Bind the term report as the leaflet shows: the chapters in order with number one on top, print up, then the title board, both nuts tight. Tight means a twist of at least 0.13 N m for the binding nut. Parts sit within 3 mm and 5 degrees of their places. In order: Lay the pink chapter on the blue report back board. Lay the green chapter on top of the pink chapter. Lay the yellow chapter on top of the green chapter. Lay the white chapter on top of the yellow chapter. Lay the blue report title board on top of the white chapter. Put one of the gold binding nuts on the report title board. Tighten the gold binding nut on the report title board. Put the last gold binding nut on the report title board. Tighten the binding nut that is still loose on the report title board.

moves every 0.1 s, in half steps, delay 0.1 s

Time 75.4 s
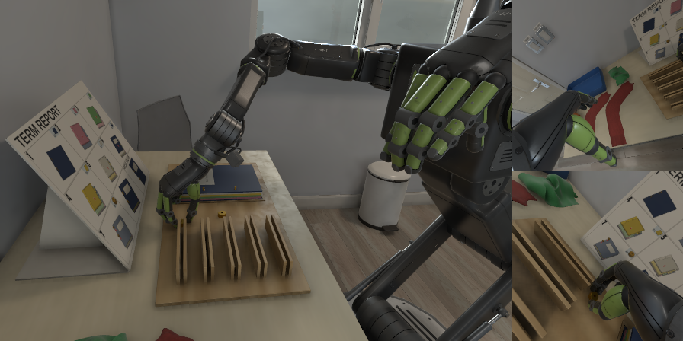C525 R463608418500600501412500453014t515530624i524558625m506559625r490540565l479539559e511527494 L548529337501600500592499539096t515512623i521394624m504394625r487393622l472396602e619529317

R501488504i499494498m500495498r500500497l501500497
R501470506t501511497r500500497
R503454508498498500500r500500497l500500498
R506450513498492500500i498493498r500500497l500500498
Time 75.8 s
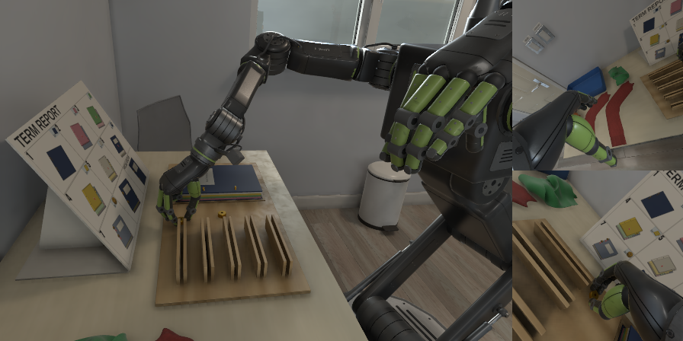C525 R464606418500600501412500453012t515532624i524558625m506559625r490540562l479539555e511525495 L547529337501600500592499539096t515512623i521394624m504394625r487393622l472396602e619529317

R508456523500482500500
R511468539500470500500r500501497l500501498
R516482556500462500500
R523492575500458500500
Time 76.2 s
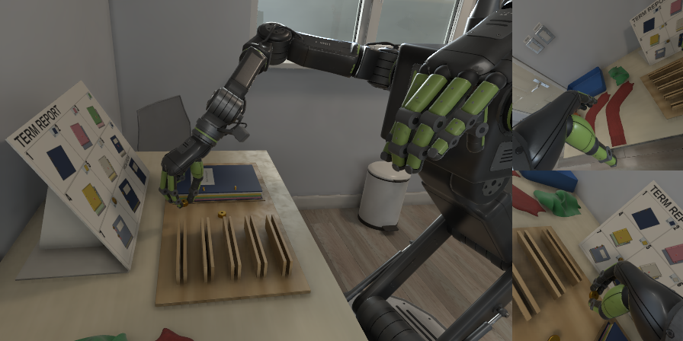C525 R465597423500600500419500442012t515532624i523558626m506559625r490540559l479539553e512520504 L548529337501600500592499539096t515512623i521394624m504394625r487393622l472396602e619529317

R525494587500458500500t500511497r499501499l500501499
R524496585500464500500
R523498575500472500500
R518502556500482498500r500502499l500501499
